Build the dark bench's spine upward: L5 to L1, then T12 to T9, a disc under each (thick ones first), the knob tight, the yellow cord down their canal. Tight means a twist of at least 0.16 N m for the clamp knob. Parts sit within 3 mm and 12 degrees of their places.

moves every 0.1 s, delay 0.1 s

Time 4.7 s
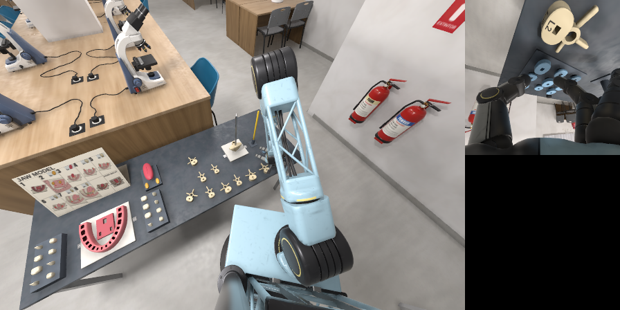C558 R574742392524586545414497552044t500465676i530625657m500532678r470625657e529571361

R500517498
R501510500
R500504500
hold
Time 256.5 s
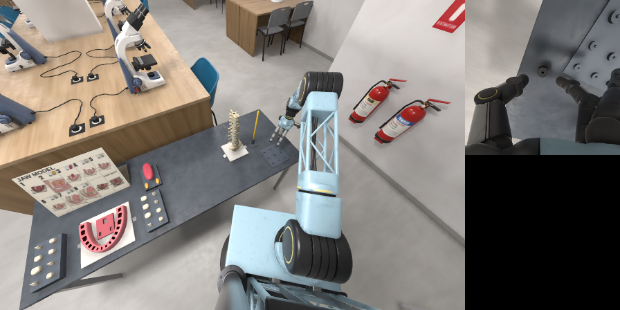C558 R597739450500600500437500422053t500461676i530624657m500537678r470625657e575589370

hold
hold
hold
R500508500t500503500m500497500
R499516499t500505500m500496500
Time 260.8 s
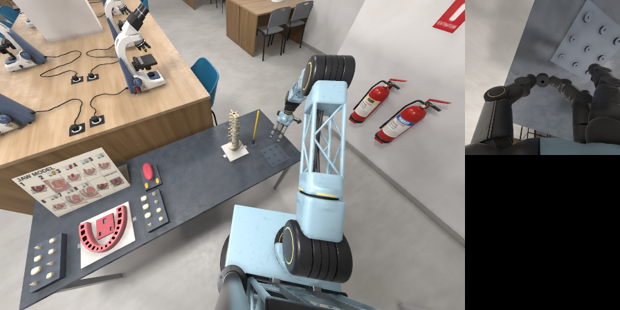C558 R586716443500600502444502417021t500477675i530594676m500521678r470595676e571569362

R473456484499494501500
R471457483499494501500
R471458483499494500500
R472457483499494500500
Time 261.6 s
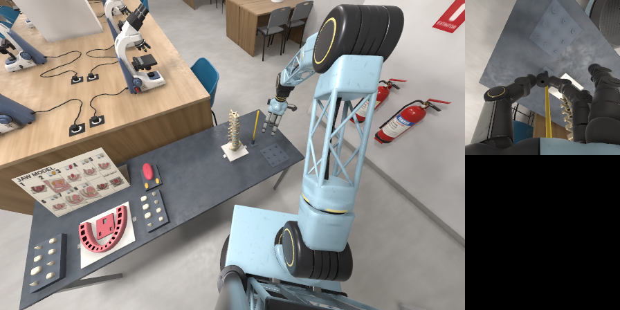C558 R561680429500600502460502408021t500477675i530594676m500521678r470595676e560539340

R466461488499493500500
R465463488499493500500
R463465488499493500500
R461467488499493500500
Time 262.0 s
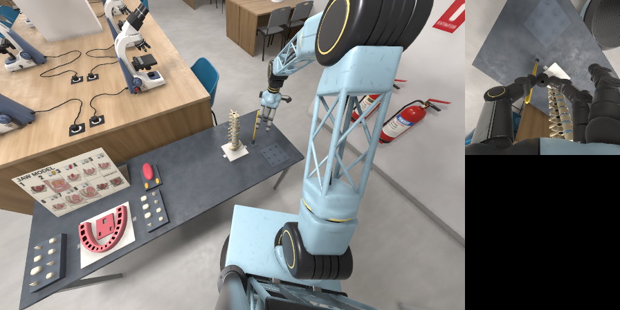C558 R545664424500600502470501405021t500477675i530594676m500521678r470595676e554530329

R459470490499493500500
R457474491499492500500
R454479493500492500500
R451483495500493500500e482496493
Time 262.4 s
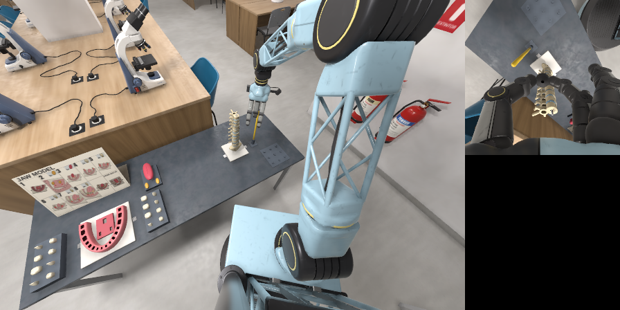C558 R526653420500600502481502402021t500477675i530594676m500521678r470595676e549525322

R452489497499493500500e481500499
R456496499499494500500
R467501500500496500500
R478501500500497500500
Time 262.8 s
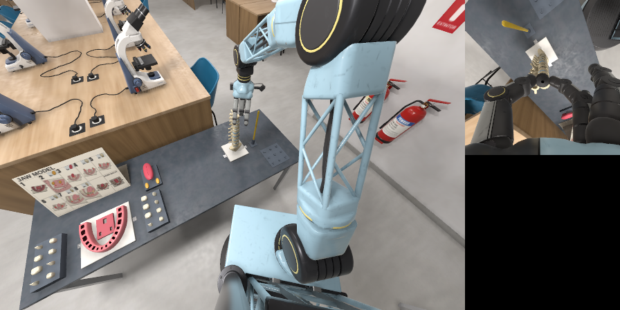C558 R510652419501600501488501401021t500477675i530594676m500521678r470595676e542526322

R488501500
R493501501
R497501501500500501500
hold
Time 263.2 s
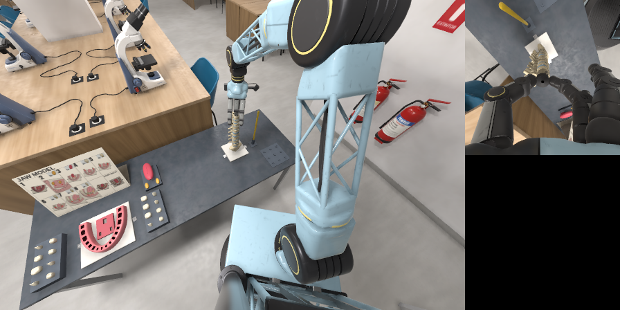C558 R506652420500600501490501401021t500477675i530594676m500521678r470595676e540527324

hold
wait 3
R500500499
R500502499
R500503500
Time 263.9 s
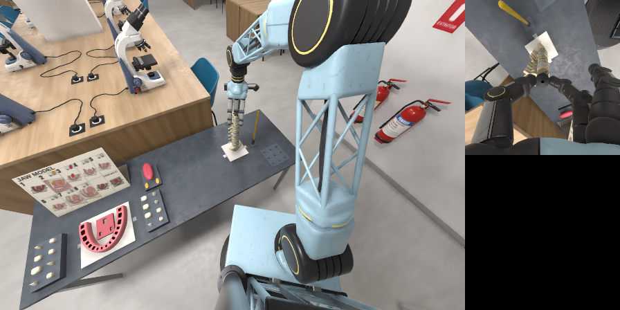C558 R506652419500600501490501401021t500477675i530594676m500521678r470595676e541527324

R500504500
R500505500
R500506499
R500506499
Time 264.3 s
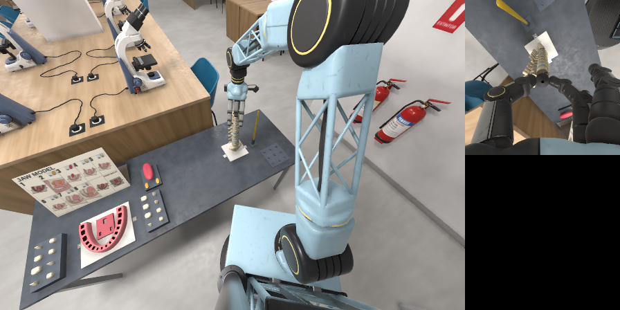C558 R506654420500600501490501401021t500477675i530594676m500521677r470595676e540528324

R499507499
R499507500
hold
hold
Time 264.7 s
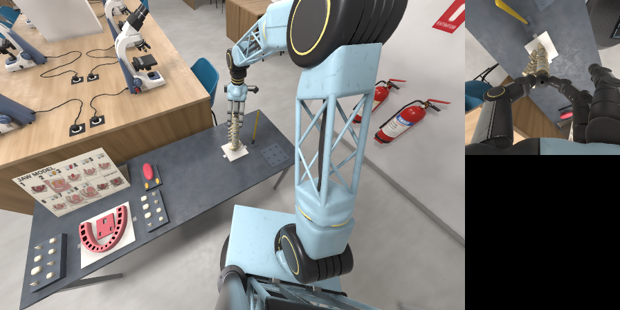C558 R506656419500600501490501401021t500477675i530594676m500521677r470595676e540528325

hold
R501499500
R501499500501502500500t500516495i500502499m500475490r500501500
R500499500501512500500t500525490i500503499m500462481r500502499
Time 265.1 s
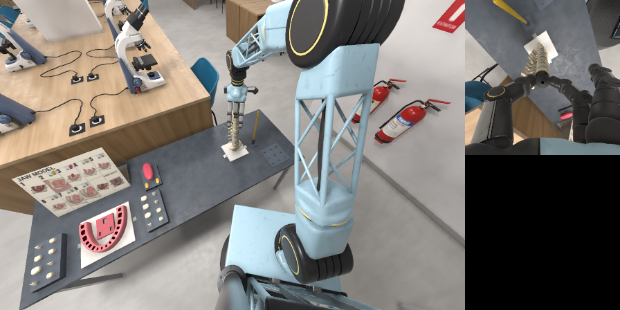C558 R506656419500600501490501401021t500477675i530594676m500521677r470595676e540528325

R500499500500524500500t500528487i500502499m500458477r500501500
R500500500500535500500i500499500m500458477r500499500
R500500500500542500500t500528487m500457477e483500495
R500500499500545500500
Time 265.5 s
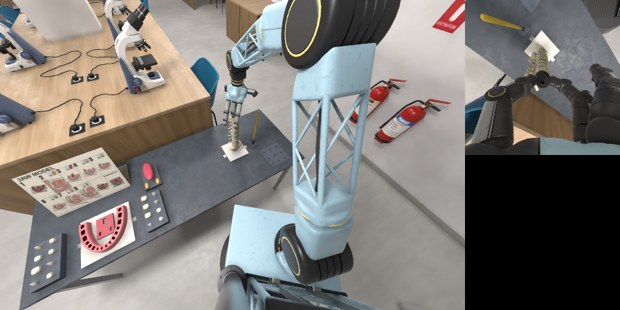C558 R506656419500600501444501417020t500478675i530595676m500521677r470595676e535528324

R500500499500546500500
R500499499500546500500
R499500499500545499500
R499500499500545499500e481502496
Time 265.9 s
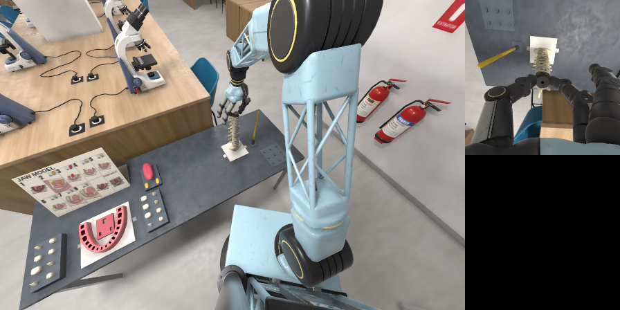C558 R506656419500600501406501465020t500478675i530595676m500521677r470595676e529528322

R499499500500545500500
R499500500500545500500
R499500500500546500500
R499500500500546500500e482504496
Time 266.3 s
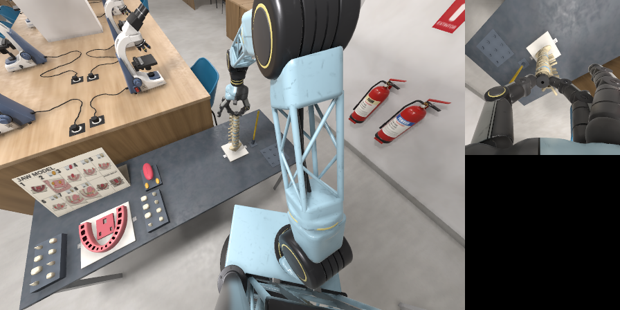C558 R505656419501600500405501532020t500478675i530595676m500521677r470595676e522529320

R499500500500545499500
R499500500500545499500
R499500500500545500500
R499500500500545500500
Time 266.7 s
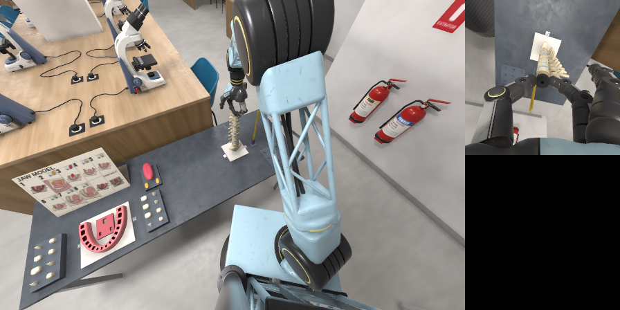C558 R505656419501600499455501589020t500478675i530595676m500521677r470595676e515531319

R499500500500546500500e481506496
R500500500500546500500
R500500500500547500500
R500500501500548500500
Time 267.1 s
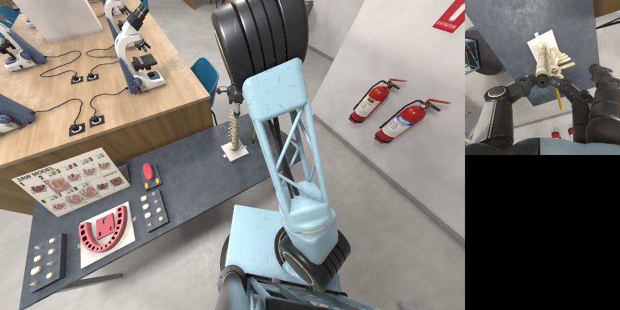C558 R505656419500600499515501599020t500478675i530595676m500521677r470595676e508533317

R500500501500547500500e479508497
R500500500500547500500
R500500500500548500500
R500500500500547500500
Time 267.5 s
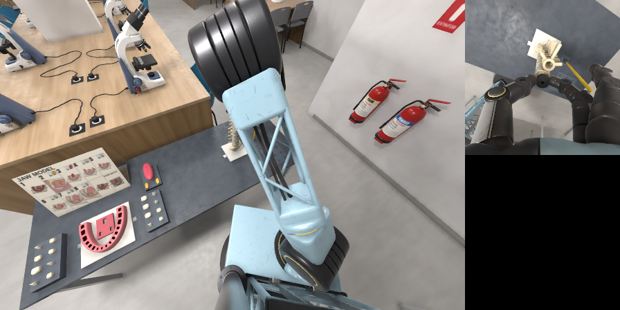C558 R505656419499600500582501557020t500478675i530595676m500521677r470595676e499537315

R500500500500546500500e480512497
R500500500500546500500
R500500500500546500500
R500500500500545500500
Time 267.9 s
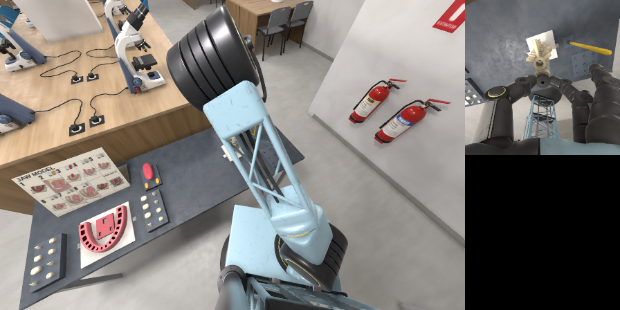C558 R505656419499600500600501499020t500478675i530595676m500521677r470595676e491541313

R501500500500545500500e479515498
R501500500500545500500
R501500500500546500500
R501500500500546501500e480516499
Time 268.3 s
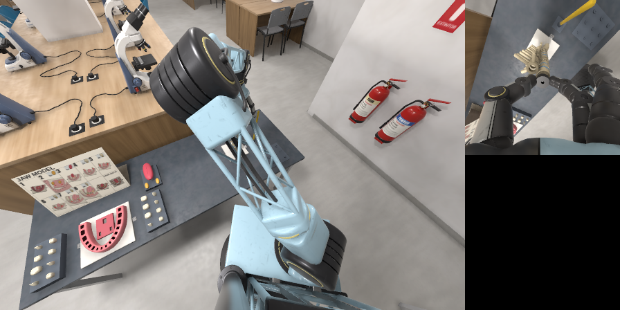C558 R506656419500600501576501436020t500478675i530595676m500521677r470595676e482547312

R501500499500545500500
R500500499500544500500
R500500499500543500500
R501500499500539500500e484518500
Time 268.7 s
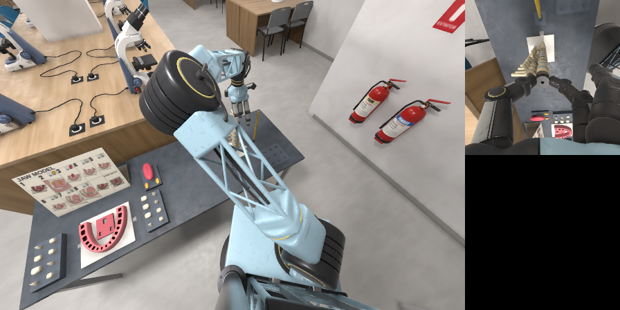C558 R506656419500600501519501402020t500477675i530595676m500521677r470595676e474555312

R501500499500533500500
R501500499500521500500
R501500499500508500500
hold
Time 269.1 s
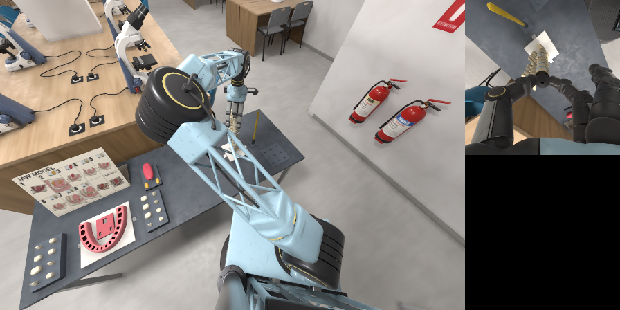C558 R506656419500600501477501403020t500477675i530595676m500521677r470595676e470559311

hold
R501500500500500500500t500519492m500471487
R501499500t500505499m500493498
R500499499t500499500m500500501
R500498499500497500500m500501500
R500498499500487500500t500500499
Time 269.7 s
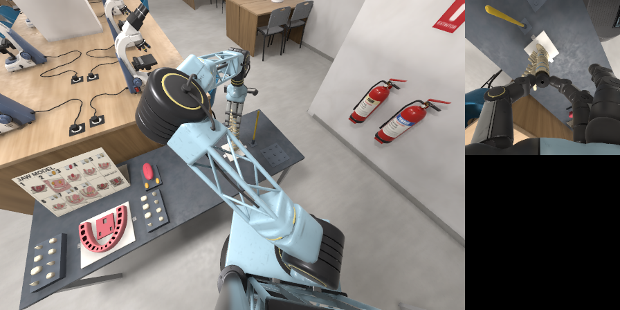C558 R506656419500600501478501402024t500475676i530595676m500522678r470595676e470559311

R500498500500476500500t500500499
R501498500500466500500t500497499i500502499m500503499r500502499e512486500
R500499500500459500500t500493500i500513494m500508500r500513494
R500500500500456500500t500492500i500517491m500509500r500517491
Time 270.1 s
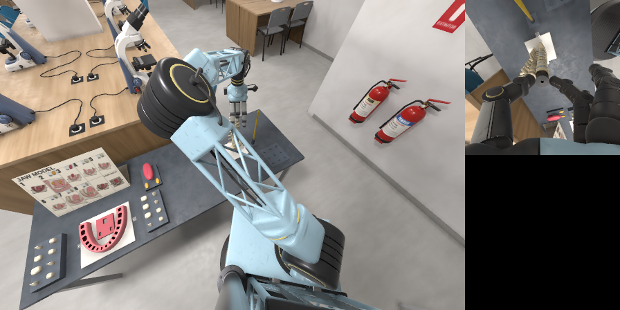C558 R506656419500600501534500406034t500471675i530602673m500528677r470602673e476553312

R500499500500455501500t500495501i500520488m500505501r500520488e519483501
R501499500500455501500i500516489r500516489
R500500500500455500500i500513490r500512491
R500499500501455500500r500507494
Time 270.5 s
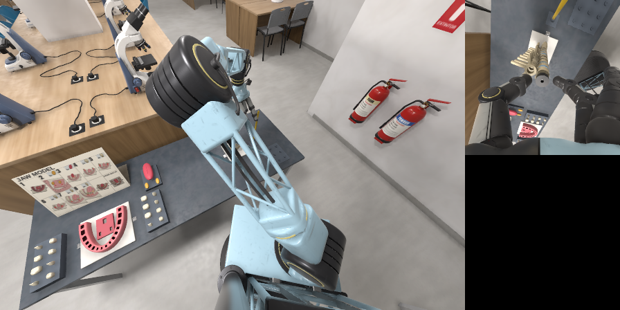C558 R505656419499600500581501442041t500467676i530620661m500531678r470620661e484546313

R500499500501455500500i500504496e519486502
R500499499500455500500i500502498r500502498
R500500500500455500500
R501500500500455500500r500501499e519489504
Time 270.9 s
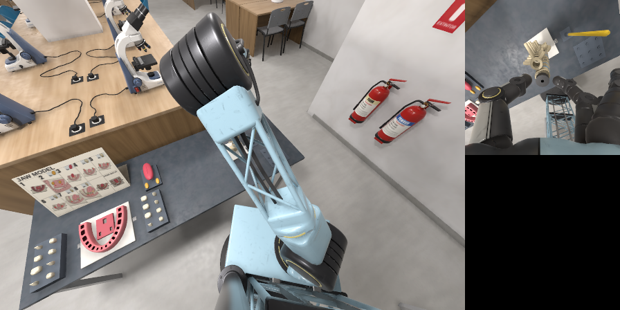C558 R505656419499600500599501516041t500467676i530624657m500531678r470624657e493540314

R501500500500455500500
R500500500500455500500
R500499500500454501500e518492504
R500499500500454501500
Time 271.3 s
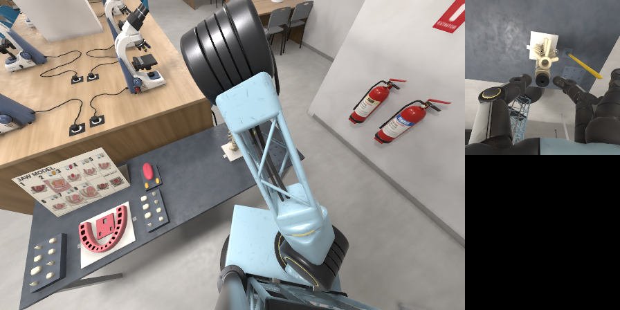C558 R505656419499600499565501576041t500467676i530624657m500531678r470625657e501536315

R500499500500453500500
R500500500500454500500
R500500500500455500500
R500500500500455500500
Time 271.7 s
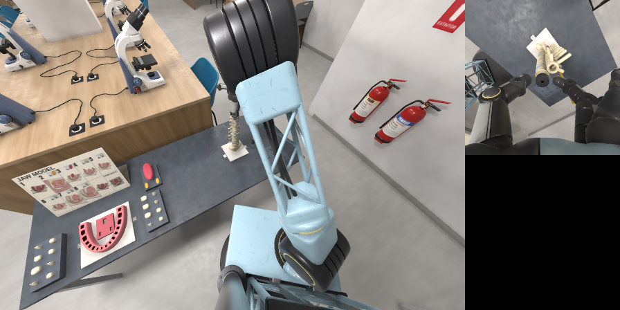C558 R505656419500600499501501600041t500467676i530624657m500531678r470625657e509533317

R500500500500454500500e514496503
R501499500500455500500
R501499500500455500500
R501499500500455500500
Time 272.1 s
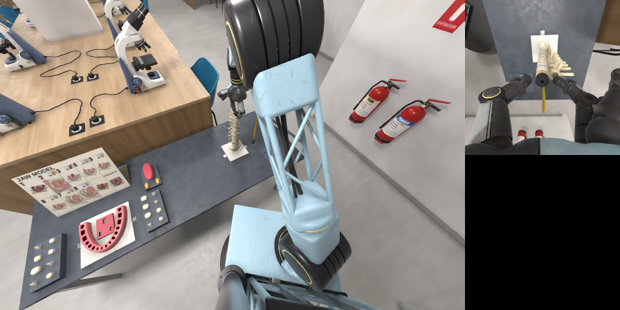C558 R505655419501600499437501577041t500467676i530624657m500531678r470625657e516531319

R500500500500455500500
R499500499500455500500e513497503
R500500499500455500500
R500500500500455500500
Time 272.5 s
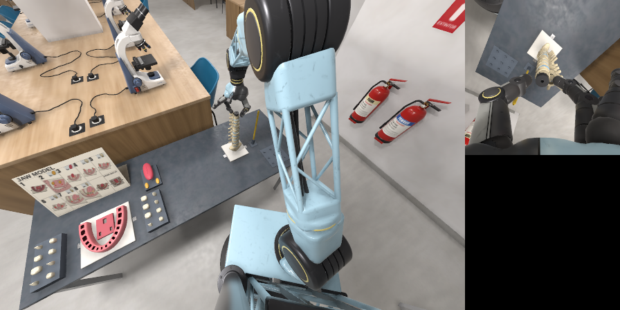C558 R506656419501600500402501519041t500467676i530624657m500531678r470625657e523529320

R501499500500455500500
R500499500500455500500
R500499500500455500500e513499503
R501500500500455500500
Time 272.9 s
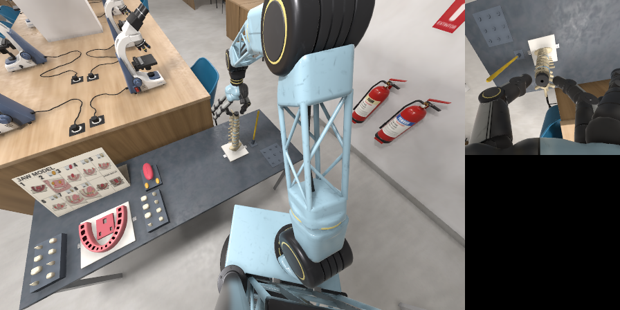C558 R505655419501600501412501452041t500467676i530624657m500531678r470625657e530528322

R500500499500455500500
R501500500500455500500
R501499500499455500500
R501500500499455500500e513500504
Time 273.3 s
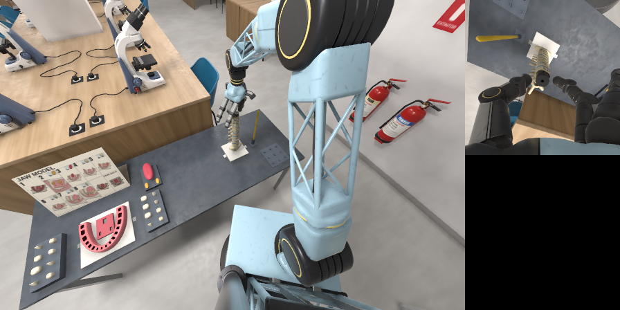C558 R506655419501600501462501407041t500467676i530624657m500531678r470625657e537528323

R501500500500454500500
R500500499500458501500
R501500500500469501500
R500501500500478500500
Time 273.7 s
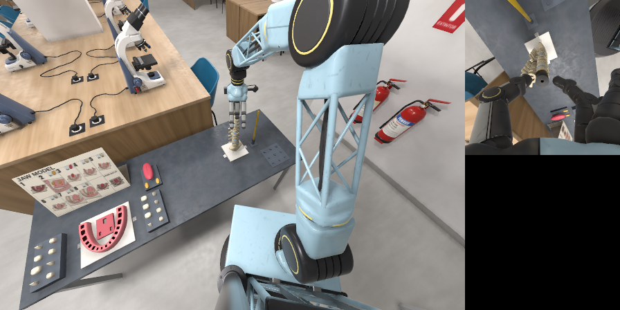C558 R506655419500600501517501401041t500467676i530624657m500531678r470625657e542528325

R499500499500483500500e511501504
R499500499500490500500
hold
R500500500
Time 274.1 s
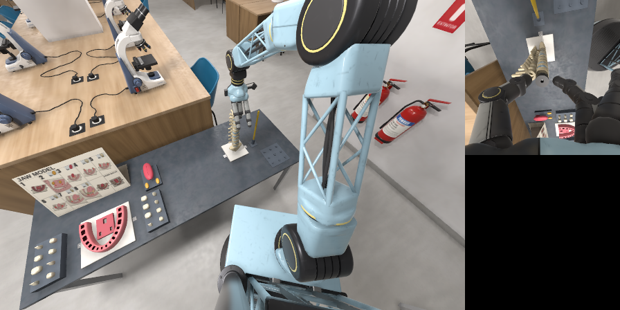C558 R505656419500600501530501405041t500467676i530624657m500531678r470625657e545528326

hold
Rt500502500m500498500
Rt500506500m500494500e505501501
R500499500t500509500m500491500
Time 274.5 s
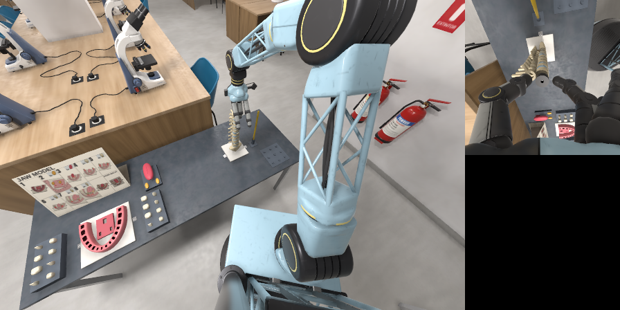C558 R506655419500600501529501404037t500469676i530624657m500529678r470625657e546528326

Rt500511500m500490500e507501502
R500500500500502500500t500508498i500498502m500489497r500498502
R500501500500512500500t500501500i500501500m500499500r500501500
R500501499500524500500t500512495i500497503m500482493r500497503
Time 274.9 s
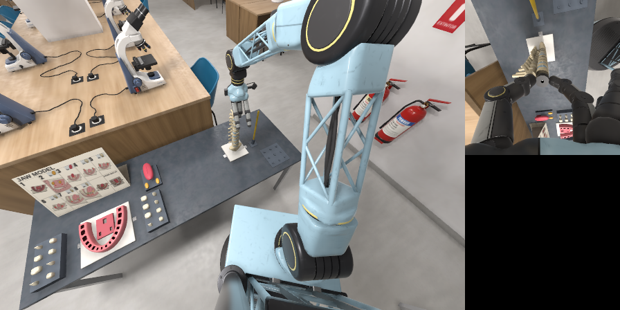C558 R505655419500600501522501402024t500475676i530624657m500522678r470624657e547529327

R500500499500535500500t500522491i500493506m500467485r500494505
R500500500500542500500t500530486i500491508m500457476r500491508
R500500500500545500500i500492506r500491507
R500499500500546500500i500494504r500493505
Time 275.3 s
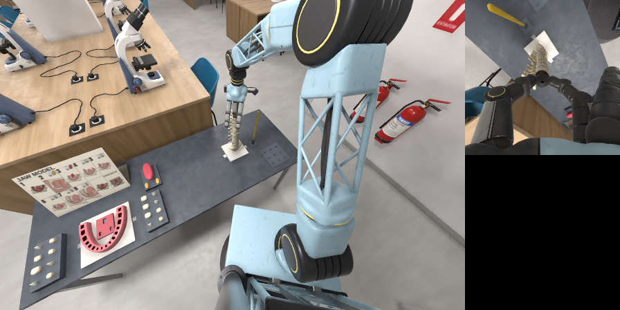C558 R506656419500600501455501411020t500477675i530613666m500520677r470614666e542528325

R500499500500545500500i500495504r500494504
R499499500500545500500i500493505r500494504
R499499500500545500500i500493504r500493504
R499499500500545500500i500497502r500494504
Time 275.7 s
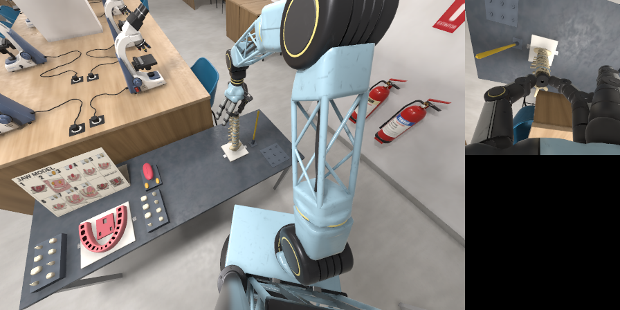C558 R506656419500600500412500452020t500477675i530607671m500520677r470607670e536528324

R499500500500545499500i500499500r500495503
R499500500500545499500i500497501r500495502e481501495
R499499501501545500500i500497501r500498501
R499499501501545500500i500495502r500498501
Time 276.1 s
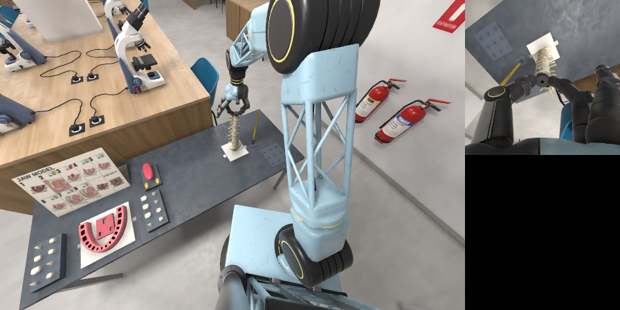C558 R505656419501600500404500527020t500477675i530603673m500520677r470601674e529528322

R500500501500545500500i500494503m500458477r500496502
R499500501500545500500i500494503r500497501
R499500501500545499500i500494503r500498501
R500500501500545500500r500498501e481504497
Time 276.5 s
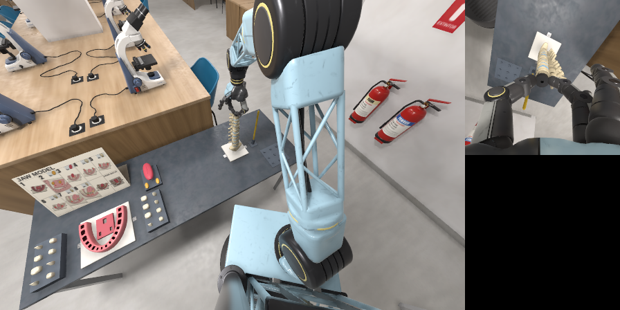C558 R505656419501600500436501576020t500477675i530597676m500520677r470598675e523529321

R500500501500546500500
R500499501500546500500
R500499501500545500500
R500499501500545500500
